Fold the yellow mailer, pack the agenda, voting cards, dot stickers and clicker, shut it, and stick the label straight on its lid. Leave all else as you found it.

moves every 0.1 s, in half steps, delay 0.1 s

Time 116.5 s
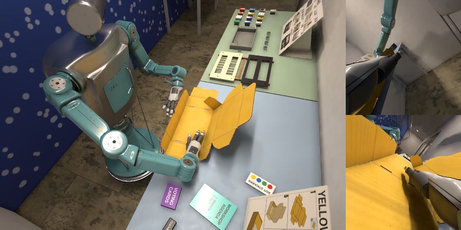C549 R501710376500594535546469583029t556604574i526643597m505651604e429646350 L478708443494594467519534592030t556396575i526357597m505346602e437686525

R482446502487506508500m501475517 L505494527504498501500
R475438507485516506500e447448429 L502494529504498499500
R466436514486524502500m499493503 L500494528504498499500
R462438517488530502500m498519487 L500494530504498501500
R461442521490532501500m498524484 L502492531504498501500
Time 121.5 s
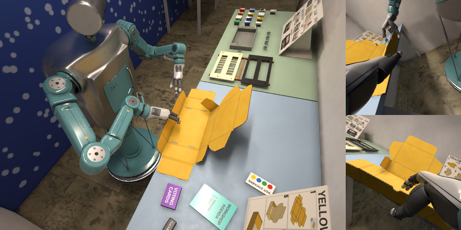C549 R475687409530592526592479466065t515509624i521586625m504590625e415644336 L486698483494600493497507600030t556396575i526357597m505346602e436674549

Rt500504500i500495500m500495500
Rt500504500i500495500m500495500
Rt500504500i500495500m500495500
Rt500504500i500495500m500495500
Rt500504500i500495500m500495500
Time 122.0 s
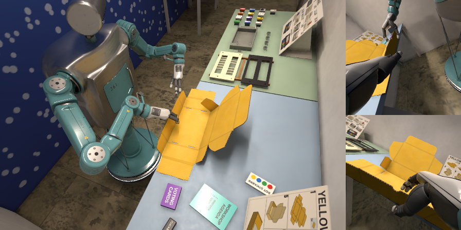C549 R475687409530592526592479466051t515515624i521578625m504583625e415644336 L486698483494600493497507600030t556396575i526357597m505346602e436674549

Rt500504500i500495500m500495500
Ri500495500m500495500
Rt500503500i500495500m500495500
Rt500504500i500495500m500495500
Ri500495500m500495500
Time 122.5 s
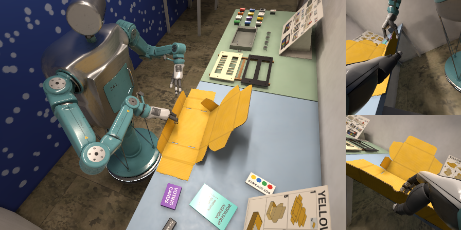C549 R475687409530592526592479466038t515519624i521570625m504575625e415644336 L486698483494600493497507600030t556396575i526357597m505346602e436674549

Rt500504500i500495500m500495500
Rt500504500i500495500m500495500
Rt500504500i500495500m500495500
Rt500504500i500495500m500495500
Rt500504500i500495500m500495500
